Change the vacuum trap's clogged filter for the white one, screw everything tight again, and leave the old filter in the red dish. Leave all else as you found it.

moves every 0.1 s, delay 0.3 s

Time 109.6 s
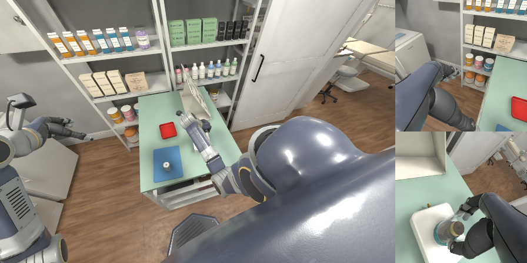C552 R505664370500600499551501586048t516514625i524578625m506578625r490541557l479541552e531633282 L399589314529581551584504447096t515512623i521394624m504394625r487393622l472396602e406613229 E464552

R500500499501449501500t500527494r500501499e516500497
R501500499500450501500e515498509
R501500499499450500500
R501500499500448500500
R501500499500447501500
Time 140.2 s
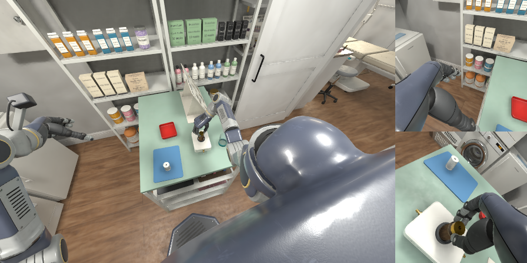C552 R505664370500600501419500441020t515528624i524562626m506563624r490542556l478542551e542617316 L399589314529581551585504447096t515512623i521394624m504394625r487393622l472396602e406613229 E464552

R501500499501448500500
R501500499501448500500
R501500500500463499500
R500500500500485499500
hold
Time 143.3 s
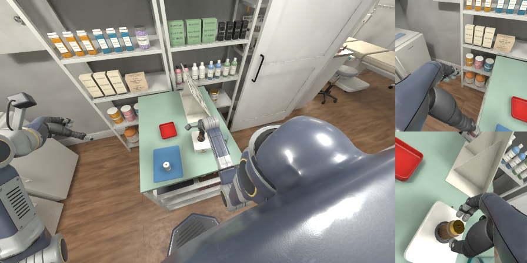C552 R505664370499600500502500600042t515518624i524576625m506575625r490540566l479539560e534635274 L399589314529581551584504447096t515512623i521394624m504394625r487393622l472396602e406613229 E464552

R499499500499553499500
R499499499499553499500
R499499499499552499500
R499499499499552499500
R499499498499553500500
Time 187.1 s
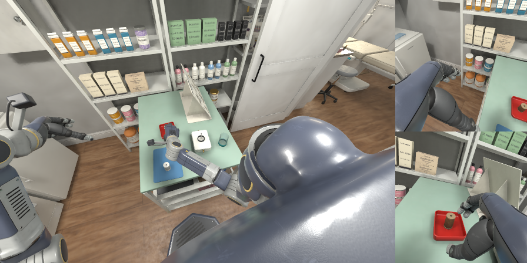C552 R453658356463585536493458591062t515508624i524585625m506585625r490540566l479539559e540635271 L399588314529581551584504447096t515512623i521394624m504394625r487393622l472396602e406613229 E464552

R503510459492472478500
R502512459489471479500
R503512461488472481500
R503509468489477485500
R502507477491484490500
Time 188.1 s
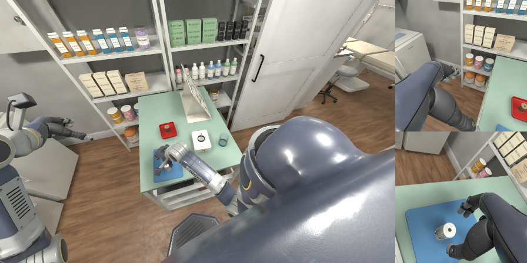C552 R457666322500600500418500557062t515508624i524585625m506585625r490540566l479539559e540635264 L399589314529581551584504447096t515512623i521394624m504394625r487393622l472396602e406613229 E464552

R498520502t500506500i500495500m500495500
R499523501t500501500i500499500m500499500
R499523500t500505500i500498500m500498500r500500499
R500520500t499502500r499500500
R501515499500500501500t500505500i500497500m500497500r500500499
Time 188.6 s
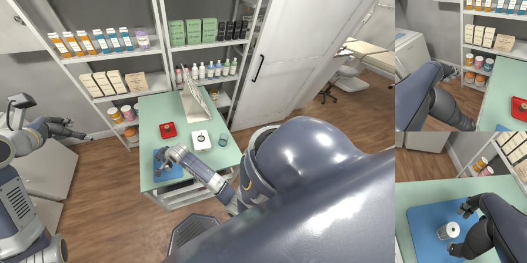C552 R456673323500600500418500557054t516512624i524581625m506581625r490540566l479539559e540635264 L399589314529581551584504447096t515512623i521394624m504394625r487393622l472396602e406613229 E464552

R501508499t499500500i500499500m500499500r500500501
Rt500499500
hold
hold
Rt500505500i500495500m500495500
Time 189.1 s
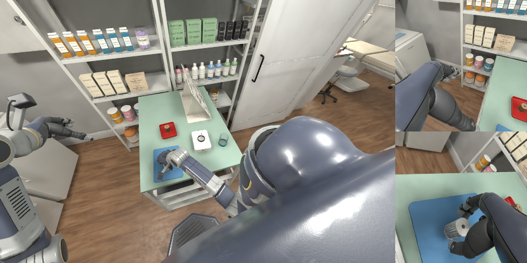C552 R455680323500600500418500557050t515514624i524579625m506580625r490540566l479539559e540635262 L399589314529581551584504447096t515512623i521394624m504394625r487393622l472396602e406613229 E464552

Rt500505500
Rt500505500i500495500m500495500
Rt500504500i500495500m500495500
Rt500504500i500495500m500495500
Rt500504500i500495500m500495500
Rt500504500i500495500m500495500
Rt500504500i500495500m500495500
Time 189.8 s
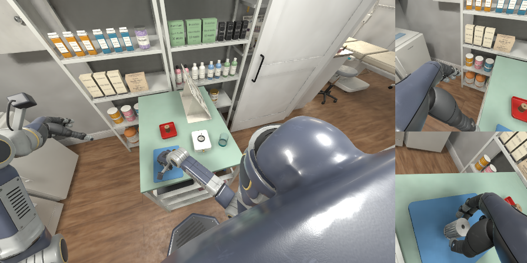C552 R455680323500600500418500557035t515521624i524571625m506571625r490540566l479539559e540635262 L399589314529581551584504447096t515512623i521394624m504394625r487393622l472396602e406613229 E464552

Rt500504500i500495500m500495500
Rt500501500i500499500m500499500
Rt500507499i499497499m500498499r500500499
Rt501512497i499495498m500496498r500500497l500500498
Rt501515496i499493498m500494497
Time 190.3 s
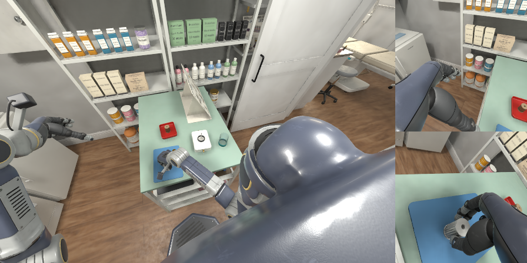C552 R455680323500600500418500557026t515525624i524566625m506566625r490540565l479539558e540635262 L399589314529581551584504447096t515512623i521394624m504394625r487393622l472396602e406613229 E464552

Rr500500497l501500497
Rt501515497i499492498m499493498r500500497
Rt501514497r500500497l501501497
Rr500500497
hold
Rr500501497l500500498
R501493499
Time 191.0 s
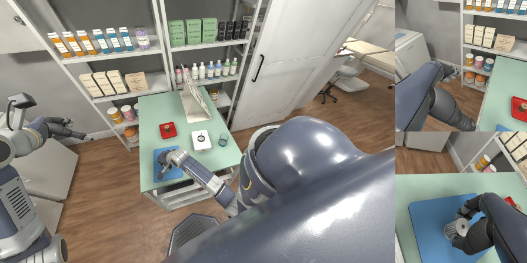C552 R455680323500600500418500557025t515525624i524566625m506566625r490540560l479540554e540635262 L399589314529581551584504447096t515512623i521394624m504394625r487393622l472396602e406613229 E464552

R501480499
R501466500r500501498l500501498
R501454500
R504449502
R510449508r499501499l500501499
R519459517
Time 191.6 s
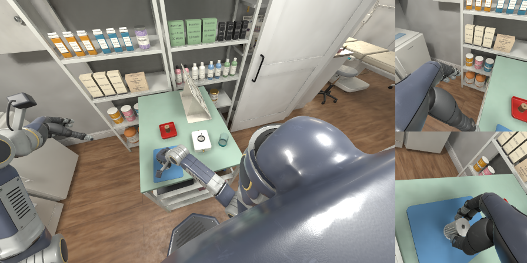C552 R455666323499600500418499557025t515525624i524566625m506566625r490541557l479541551e540635266 L399589314529581551584504447096t515512623i521394624m504394625r487393622l472396602e406613229 E464552

R530475527
R537488533499499500500
R540495536
R541499537
R540501536
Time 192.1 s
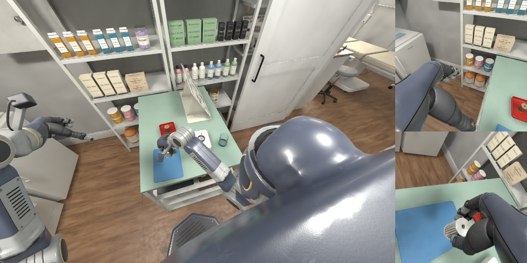C552 R465649332499600500418499557025t515525624i524566625m506566625r490542556l478542551e541635276 L399589314529581551584504447096t515512623i521394624m504394625r487393622l472396602e406613229 E464552

R540501536
R540501536500500499500
R540501536e514493522
R539501535501499500500e516492523
R534500531e513492520
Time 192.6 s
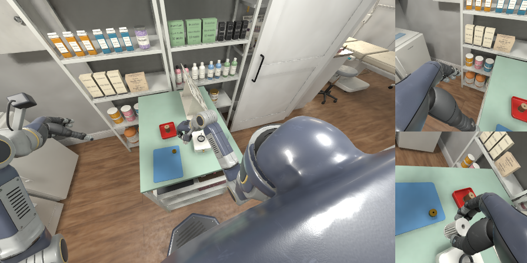C552 R487649353499600499417500556025t515525624i524566625m506566625r490542556l478542551e544633283 L399589314529581551584504447096t515512623i521394624m504394625r487393622l472396602e406613229 E464552

R526499523
R516499514
R507500505
hold
hold
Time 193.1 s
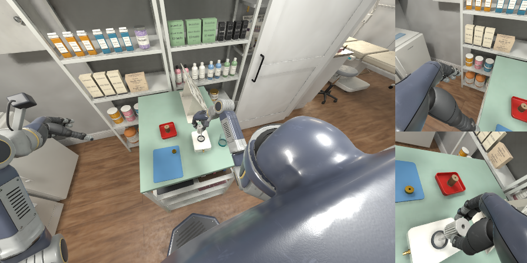C552 R504649370500600500416500555025t515525624i524566625m506566625r490542556l478542551e550629292 L399589314529581551584504447096t515512623i521394624m504394625r487393622l472396602e406613229 E464552

hold
hold
hold
R499499498
hold
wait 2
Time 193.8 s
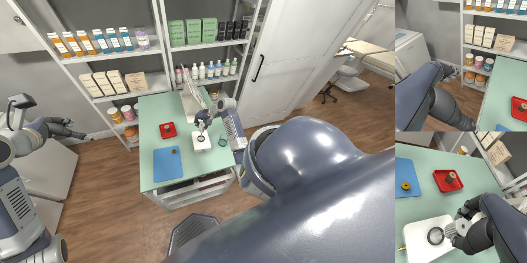C552 R505649371500600500417500555025t515525624i524566625m506566625r490542556l478542551e550629292 L399589314529581551584504447096t515512623i521394624m504394625r487393622l472396602e406613229 E464552

R500508498
R500515498t500514496i498492498m501493497r500501500
R501515498
R501510499
R500507499
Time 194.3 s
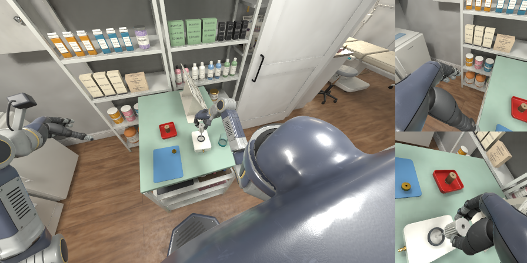C552 R505652370500600500417500555025t515525624i524566625m506566625r490542556l478542551e549630290 L399589314529581551584504447096t515512623i521394624m504394625r487393622l472396602e406613229 E464552

R500504499
R500502499
hold
hold
hold
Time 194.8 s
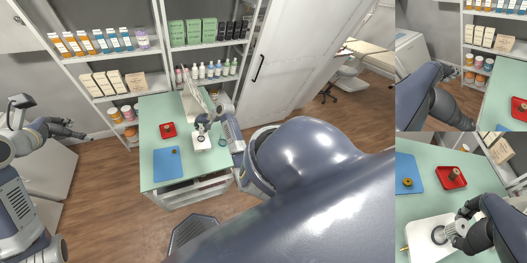C552 R505657370500600500417500555025t514525624i523565625m507565625r490543556l478542550e548631289 L399589314529581551584504447096t515512623i521394624m504394625r487393622l472396602e406613229 E464552

R501507499
R501515499
R501519499
R501522498
R500522499
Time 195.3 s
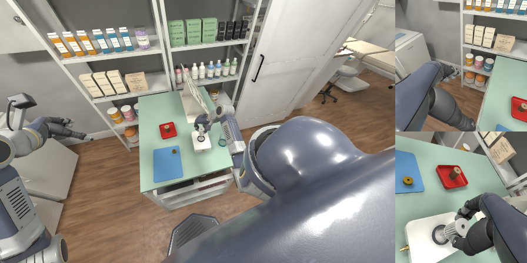C552 R505660371500600500417500555025t514525624i523565625m507565625r490543556l478542550e548631288 L399589314529581551584504447096t515512623i521394624m504394625r487393622l472396602e406613229 E464552

R501520499
R501515498
R501509498
R501504499
Rt502515496m499494498
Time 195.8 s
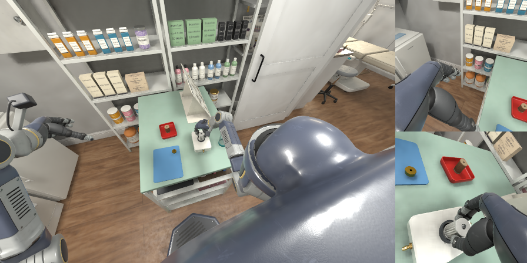C552 R505671370500600500417500555025t514525624i523565625m507565625r490543556l478542550e547632285 L399589314529581551584504447096t515512623i521394624m504394625r487393622l472396602e406613229 E464552

hold
hold
Rt501507499i500496499m500497499
Rt499500500i500499500m501500500
Rt500498500i500501500m501502500
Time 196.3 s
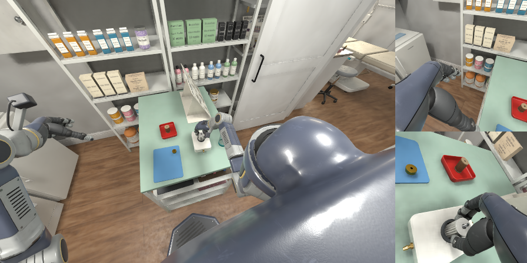C552 R505672371500600500417499555025t515525624i523566625m506565625r490543556l478542550e547632285 L399589314529581551584504447096t515512623i521394624m504394625r487393622l472396602e406614229 E464552

Rt500497500i500503500m500503500
Rt500497500i500504500m500504500
R500499499t500493500i500510500m500509500r500499502l500499501
Rt500489500i500513500m500513500r500500504l501498505
Rr500499503l500499504
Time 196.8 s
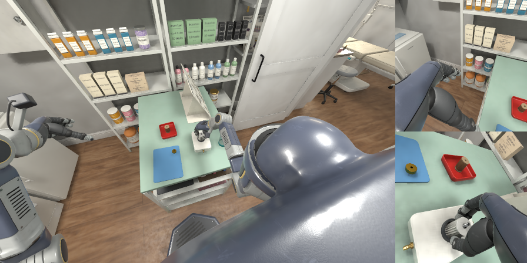C552 R505673370500600500417500555032t514522624i524569625m507569625r490543556l478542550e547632284 L399589314529581551584504447096t515512623i521394624m504394625r487393622l472396602e406613229 E464552

Rt501495500r500498506l501498504
Ri500502500r500498505l500499504
Rr500499505l501499504
Rr500500502
Rr500500502
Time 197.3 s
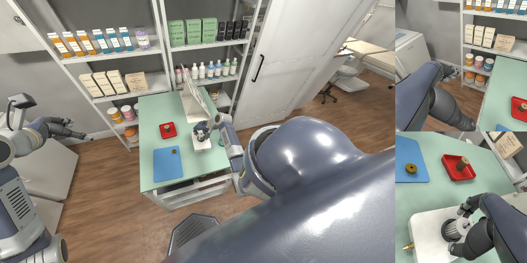C552 R505672370500600500417500555055t515512624i524582625m507582625r490540563l479539556e546632285 L399589314529581551584504447096t515512623i521394624m504394625r487393622l472396602e406613229 E464552

R500498499l500500501
R500492499500499500500
R501482499500497500500
R499471498500492500500
R496461496500485500500
R485465492500480500500e510489526
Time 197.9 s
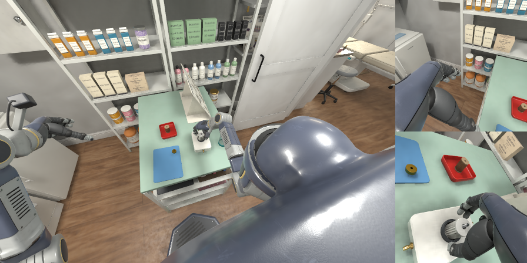C552 R505670370500600500416500554055t515511624i524582625m507582625r490540566l479539559e547632286 L399589314529581551584504447096t515512623i521394624m504394625r487393622l472396602e406613229 E464552

R469482485500478500500
R459495480499478500500
R455499478499479500500
R455500478500480500500
R456501478500480500500
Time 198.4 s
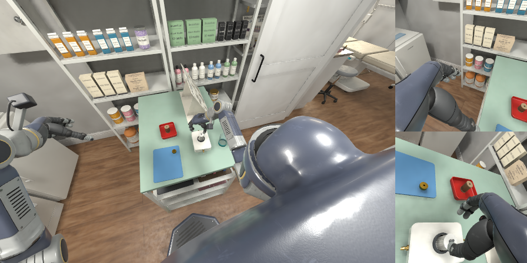C552 R495656366500600500403500524055t515511624i524582625m507582625r490540566l479539560e549628296 L399589314529581551584504447096t515512623i521394624m504394625r487393622l472396602e405613229 E464552

R458504479500479501500
R460512480500477501500
R467523484500476501500
R477533489500476501500
R488535493500480501500
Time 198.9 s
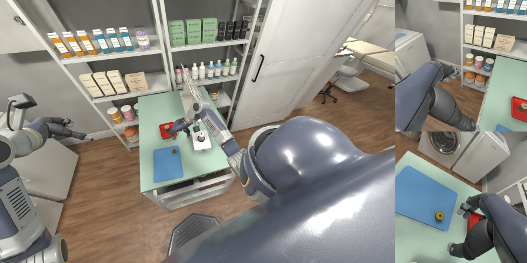C552 R469659353501600500402500479055t515511624i524582625m507582625r490540566l479539560e542624305 L399589314529581551585504447096t515512623i521394624m504394625r487393622l472396602e406613229 E464552

R496528496500486500500
R500517499501492500500
R501506499501497501500
hold
R501499499500500500500
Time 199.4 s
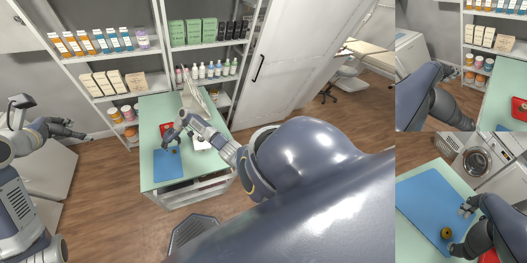C552 R462674350501600499414500449055t515511624i524582625m507582625r490540566l479539560e535621311 L399589314529581551585504447096t515512623i521394624m504394625r487393622l472396602e406613229 E464552

hold
hold
R500507499t500505500i500495500m500495500
R500514499e499498503
R501519499t500505500i500495500
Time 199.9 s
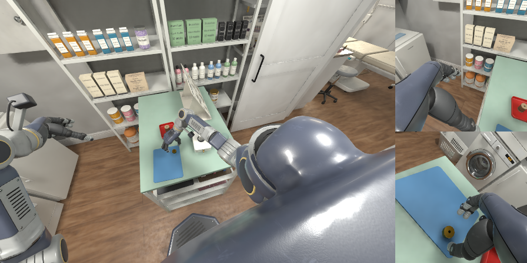C552 R462675350500600500415500448055t515511624i524582625m507582625r490540566l479539560e535621311 L399589314529581551584504447096t515512623i521394624m504394625r487393622l472396602e406614229 E464552

R501520500t500504500i500499500r500500499
R500518499t500501500i500499500r500500499
R500513499t500503500i500497500m500498500
R501507499t500499500i500499500m500499500r500500501
Rt500499500
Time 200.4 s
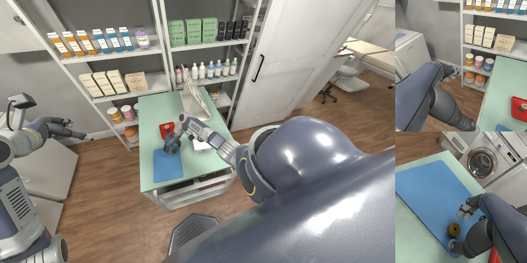C552 R462684350500600500415500448044t515518624i524577626m507577625r490540566l479539560e533620312 L399589314529581551584504447096t515512623i521394624m504394625r487393622l472396602e406613229 E464552

Ri500501500
hold
Rt500504500i500495500m500497500
Rt500505500m500496500
Ri500495500m500496500
Rt500504500i500494500m500496500
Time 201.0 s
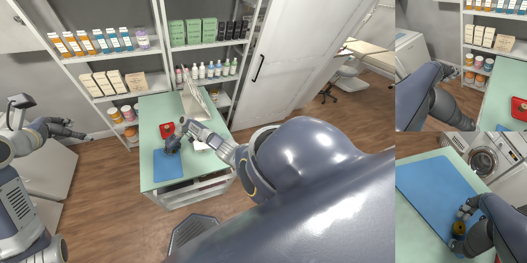C552 R462686350500600500415500448044t515517624i524576626m506576625r490540566l479539560e533620312 L399589314529581551584504447096t515512623i521394624m504394625r487393622l472396602e406613229 E464552

Rt500503500i500495500m500496500
Rt500504500i500494500m500496500
Rt500504500i500494500m500496500
Rt500504500i500494500m500496500
Rt500504500i500494499m500496500
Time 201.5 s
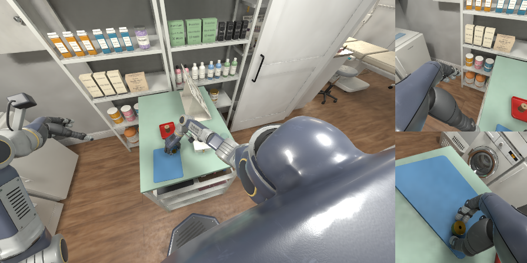C552 R462686350500600500415500448028t515524624i524566626m506569625r490540566l479539560e533620312 L399589314529581551584504447096t515512623i521394624m504394625r487393622l472396602e406613229 E464552

Rt500499500i500499499m500496500
Rm500496500
Rt500504499i499497499m499500500
Rt500511498i499494499m500499499r500500498l500501498
Rt501514497i499493499m500497499r500500497l501500497
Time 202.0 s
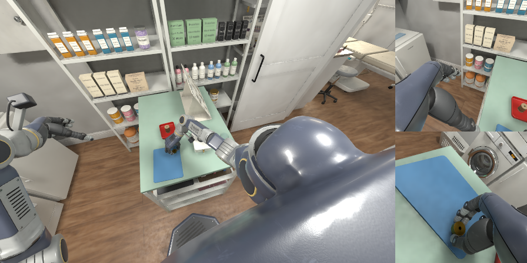C552 R462686350500600500415500448023t515525625i524563625m506564625r490540566l479539560e533620312 L399589314529581551584504447096t515512623i521394624m504394625r487393622l472396602e406613229 E464552

Rm500496498r500500497l501501497
R500498499i499493498r500500497l501501497
R500489499500498500500r500500497
R500476499500495500500r500500497l500500498
R501464499500488500500r500500497l500500498
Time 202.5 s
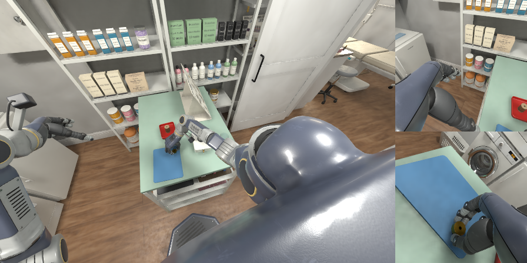C552 R462686350500600500415500448020t515527624i524562626m506564625r490540563l479540557e533620312 L399589314529581551584504447096t515512623i521394624m504394625r487393622l472396602e406613229 E464552

R501456499500481500500
R504452501500476500500t502513497i498492498m500495499r500501497l500501498
R509454503500473500500t502515496i498491497m500495498l500501498
R521463508499471500500t502516496m500494498
R532473513499470500500i499490497r500501498l500501499
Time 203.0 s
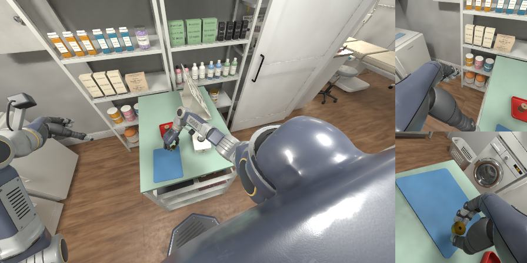C552 R463667350500600500432500427020t515527624i524562626m506563625r490540559l479540553e532614319 L399589314529581551584504447096t515512623i521394624m504394625r487393622l472396602e406613229 E464552

R540486517499472500500
R544496519500475500500r499501499e504478516
R546500519500476500500
R545500519500477499500
R543500518500478499500
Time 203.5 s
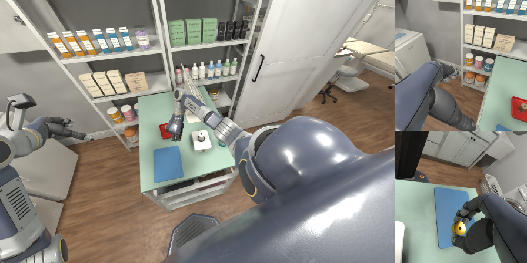C552 R480655358500600500478500402020t515527624i525561626m506563625r490542556l478542551e532602329 L399589314529581551584504447096t515512623i521394624m504394625r487393622l472396602e406613229 E464552

R541500517500479499500
R533500513500483500500
R523500509500488500500e503489506
R512500504500493499500
hold
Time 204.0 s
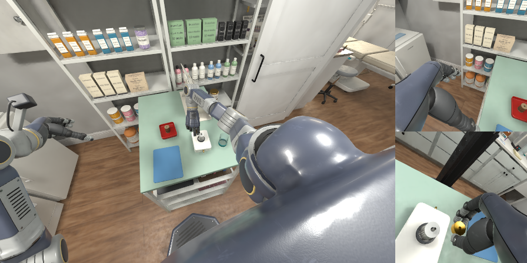C552 R502656369499600500518500402020t515527624i525561626m506563625r490542556l478542551e535595333 L399589314529581551584504447096t515512623i521394624m504394625r487393622l472396602e406614229 E464552

hold
hold
hold
R500506497
R500513496
